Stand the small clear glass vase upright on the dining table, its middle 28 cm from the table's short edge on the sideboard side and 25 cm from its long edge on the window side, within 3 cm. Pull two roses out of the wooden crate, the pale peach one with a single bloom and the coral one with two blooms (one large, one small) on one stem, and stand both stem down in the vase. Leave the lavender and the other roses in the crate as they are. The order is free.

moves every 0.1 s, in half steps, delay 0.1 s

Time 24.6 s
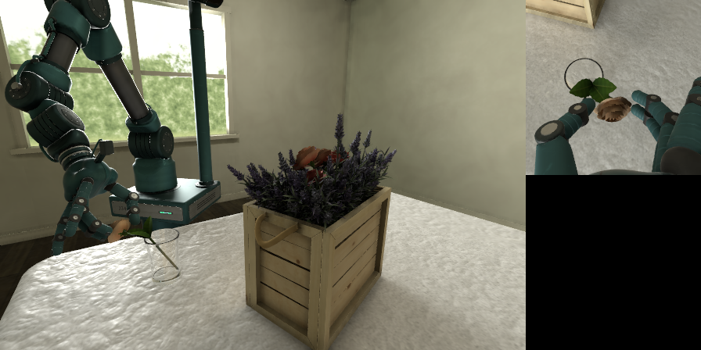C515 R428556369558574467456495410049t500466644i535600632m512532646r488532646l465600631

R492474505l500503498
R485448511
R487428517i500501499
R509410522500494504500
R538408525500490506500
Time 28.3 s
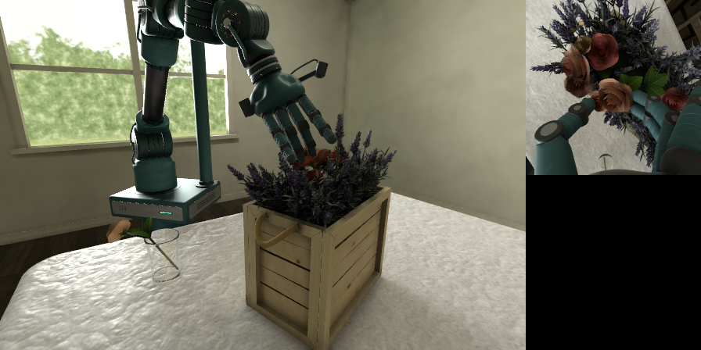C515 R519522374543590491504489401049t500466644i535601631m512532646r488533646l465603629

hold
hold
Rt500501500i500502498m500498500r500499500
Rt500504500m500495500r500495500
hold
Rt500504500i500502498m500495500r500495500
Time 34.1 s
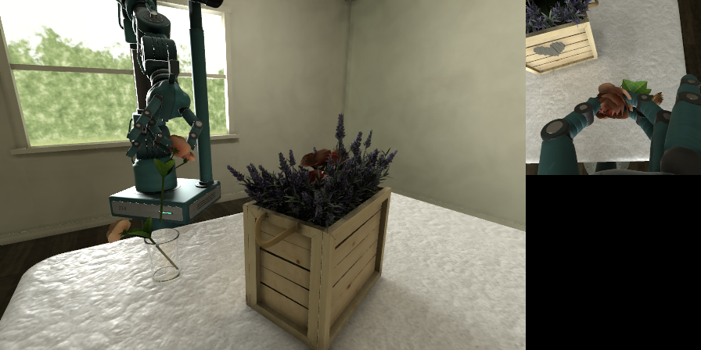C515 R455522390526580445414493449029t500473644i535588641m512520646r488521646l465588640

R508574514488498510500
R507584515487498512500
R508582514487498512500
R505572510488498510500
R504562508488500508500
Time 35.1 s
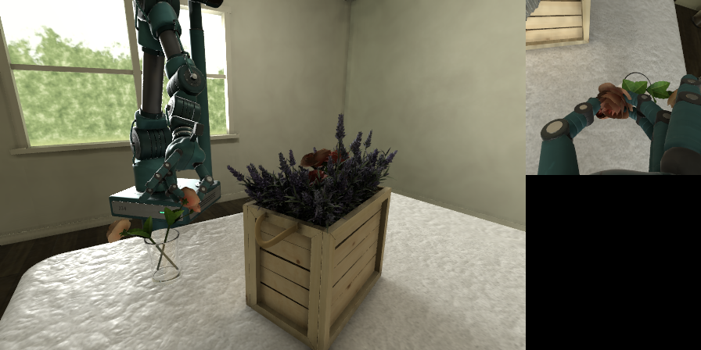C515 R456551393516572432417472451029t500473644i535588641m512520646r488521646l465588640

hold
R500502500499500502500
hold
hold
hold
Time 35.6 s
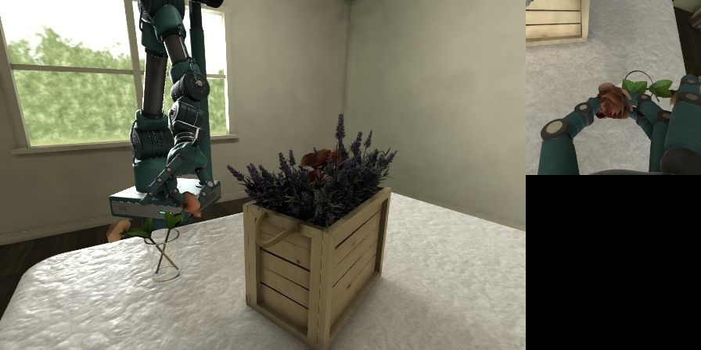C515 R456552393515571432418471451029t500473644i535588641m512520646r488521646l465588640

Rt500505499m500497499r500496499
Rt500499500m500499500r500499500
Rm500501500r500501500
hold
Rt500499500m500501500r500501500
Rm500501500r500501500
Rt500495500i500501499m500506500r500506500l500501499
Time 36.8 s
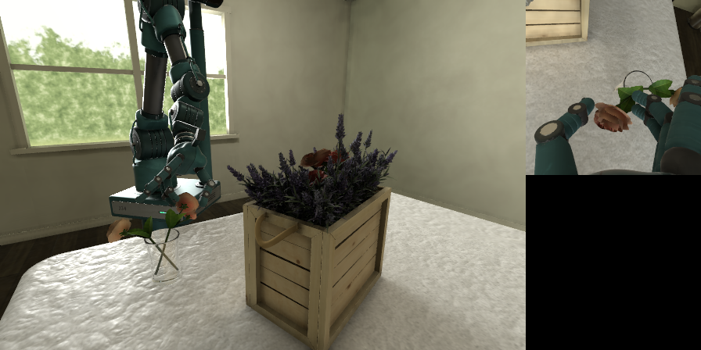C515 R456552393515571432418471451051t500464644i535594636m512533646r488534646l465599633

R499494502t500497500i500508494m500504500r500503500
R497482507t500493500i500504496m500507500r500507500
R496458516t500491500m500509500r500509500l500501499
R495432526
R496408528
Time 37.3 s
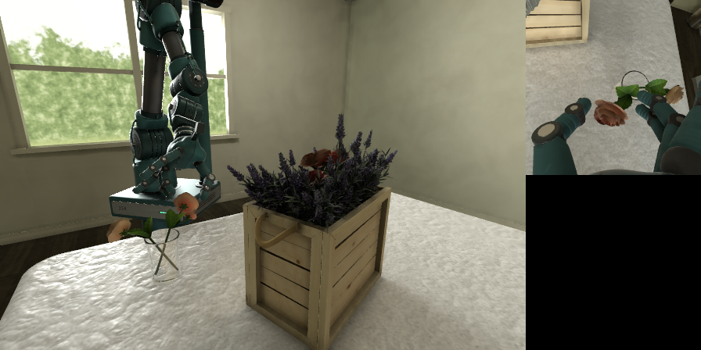C515 R456545396515571432418471451066t500458644i535602629m512541646r488542647l465602629

R495394524
R496388516
R498392510
R500410504
R501436503
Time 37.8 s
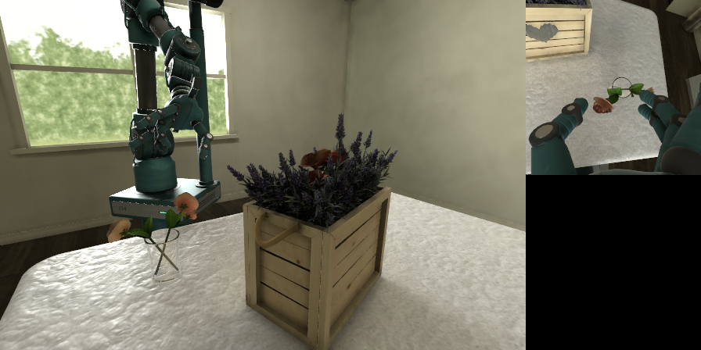C515 R455519400515571432418471451069t500455644i535602629m512543646r488543646l465603629

R500464500
hold
hold
hold
R500500500
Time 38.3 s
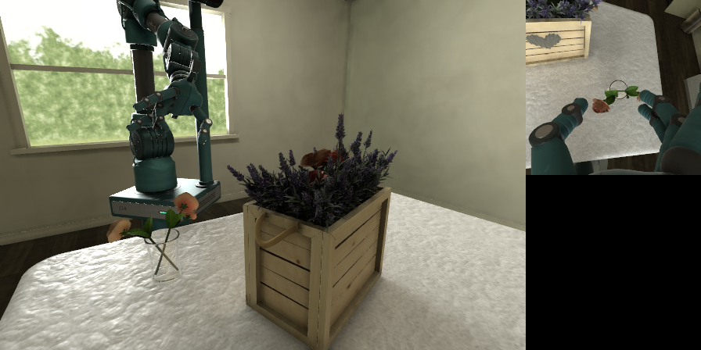C515 R455515400515571432418471451069t500455644i535602629m512543646r488543646l465603629

hold
hold
hold
hold
hold
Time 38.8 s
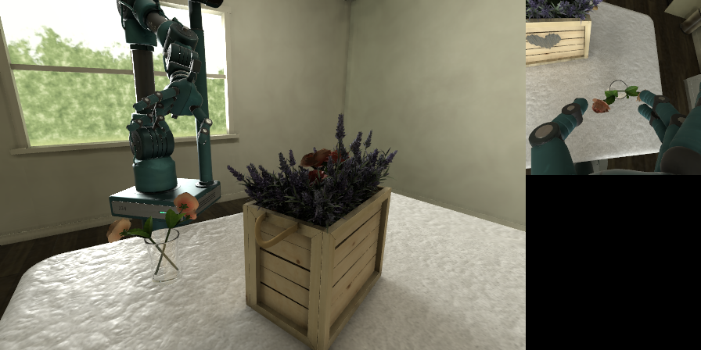C515 R455515400515571432418471451069t500455644i535602629m512543646r488543646l465603629

done
